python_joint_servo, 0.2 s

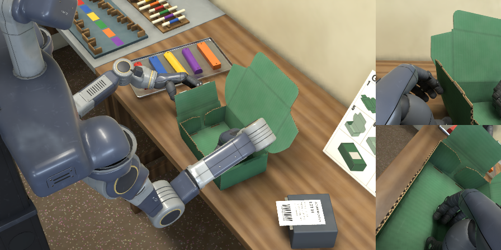R joints -16 31 19 75 29 -99 -78, 497 -65 17, 1 2 -100, 12 99 2, 31, tips 16 27 123, 21 72 125, 4 73 125, -13 75 122, -27 77 110. L joints 71 10 -58 91 76 -57 -21, 514 149 78, 21 -78 -58, -94 0 -34, 39, tips 15 -19 124, 21 -73 125, 4 -75 125, -12 -75 122, -27 -77 110. Torso joints 594. Base. Camera -173 -942 1259, 37 61 -70, 84 -55 -3
right.servo_j([-0.276, 0.542, 0.327, 1.309, 0.498, -1.720, -1.360])
right.gripper.move(0.031)
right.move_thumb(0.016, 0.027, 0.123)
right.move_index(0.021, 0.072, 0.125)
right.move_middle(0.004, 0.073, 0.125)
right.move_ring(-0.013, 0.075, 0.122)
right.move_little(-0.027, 0.077, 0.110)
left.servo_j([1.247, 0.181, -1.018, 1.587, 1.323, -0.989, -0.374])
left.gripper.move(0.039)
left.move_thumb(0.015, -0.019, 0.124)
left.move_index(0.021, -0.073, 0.125)
left.move_middle(0.004, -0.075, 0.125)
left.move_ring(-0.012, -0.075, 0.122)
left.move_little(-0.027, -0.077, 0.110)
torso.move(0.594)
base.move(0.000, 0.000, 0.000)

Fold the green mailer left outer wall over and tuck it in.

right.servo_j([-0.274, 0.532, 0.325, 1.291, 0.487, -1.704, -1.372])
right.gripper.move(0.038)
right.move_thumb(0.015, 0.021, 0.124)
right.move_index(0.021, 0.073, 0.125)
left.servo_j([1.207, 0.172, -1.025, 1.575, 1.349, -0.918, -0.455])
left.gripper.move(0.040)
left.move_index(0.021, -0.075, 0.125)
left.move_middle(0.004, -0.074, 0.126)
